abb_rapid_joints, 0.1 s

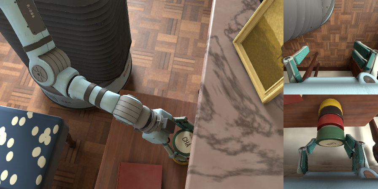R joints 25 34 63 42 -50 -17, 557 -459 597, 70 -2 -72, 4 100 0, 83. L joints -6 0 121 0 -115 0, 266 212 532, 0 0 -100, 0 100 0, 120. Torso joints 114. Camera 511 -711 1470, -12 39 -91, 98 21 -3
T_ROB_R: MoveAbsJ [25.3,34.5,63.3,42.4,-49.8,-16.7], vmax, fine, tool0;
T_ROB_R: g_MoveTo 82.9;
T_ROB_L: MoveAbsJ [-5.9,-0.1,120.7,-0.1,-114.8,0.0], vmax, fine, tool0;
T_ROB_L: g_MoveTo 120.0;
Set_torso [113.6];

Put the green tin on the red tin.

T_ROB_R: MoveAbsJ [25.9,33.7,60.8,42.6,-48.2,-18.3], vmax, fine, tool0;
T_ROB_R: g_MoveTo 69.2;
